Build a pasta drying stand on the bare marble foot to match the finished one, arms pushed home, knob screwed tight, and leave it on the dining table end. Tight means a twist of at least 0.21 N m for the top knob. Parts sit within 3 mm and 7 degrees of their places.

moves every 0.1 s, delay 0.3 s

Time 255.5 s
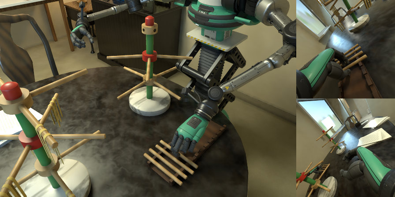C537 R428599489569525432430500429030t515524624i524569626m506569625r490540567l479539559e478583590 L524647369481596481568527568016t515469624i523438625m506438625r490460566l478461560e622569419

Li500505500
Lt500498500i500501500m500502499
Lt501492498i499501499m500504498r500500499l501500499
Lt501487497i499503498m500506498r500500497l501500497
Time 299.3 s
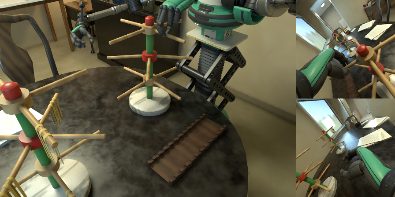C537 R428599489569525432430500429030t515524624i524569626m506569625r490540567l479539559e478583590 L513565431479596481574528561008t514465624i524442626m506442625r490457556l478458551e620540421

L500504501t502494499m500503499
Lt501498500i500501500m500501500
L500503501t500501500i500499500m500499500
Li500499500m500499500
Lt500502500i500498500m500498500
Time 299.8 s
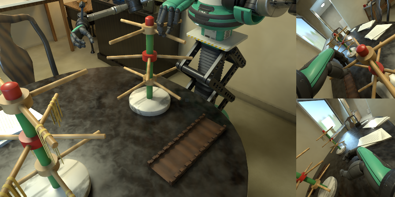C537 R428599489569525432430500429030t515524624i524569626m506569625r490540567l479539559e478583590 L513565431479596482574528561008t515466624i524442626m506442625r490457556l478458551e620540421

Lt500502500i500497500m500497500
Lt500505500i500493500m500494500r500501501l500501501
Lt500506500i500493500m500493500r500502504l500500503
Rt500502500i500498500m500498500 Ll500501504
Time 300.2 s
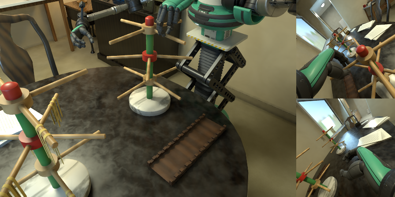C537 R428599489569525432430500429030t515524624i524569626m506569625r490540567l479539559e478583590 L513565431479596482574528561012t514467624i524440626m506440626r490457556l478458551e620540421

R506506498502500502500i500499500m500499500 L501499501r500501507l501503504
R514508495505500505500t501511498i499494499m500495498r500500498l500501499e503502511 L503491503t501500500i500501500m500500499l501502505
R522509492507500507500t500503500i500496500m500496500r500500499l500501500 L506484504502500501500t501502500i500498500m500498500r500500504
R527509490509501509500t501507498i500496499m500496499 L509481503503499502500r500500502
